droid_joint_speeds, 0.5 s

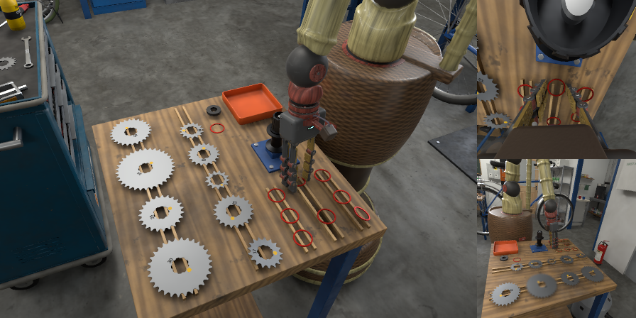R joints -7 9 44 106 30 18 80, 476 95 23, 7 16 -98, -98 20 -4, 41. Torso joints 255. Base. Camera 1000 391 668, -51 -48 -71, -71 71 3

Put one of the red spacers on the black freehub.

[0.00, 0.02, -0.02, 0.00, -0.03, 0.01, 0.03, 0.75, 0.000, 0.000, 0.000, 0.000]
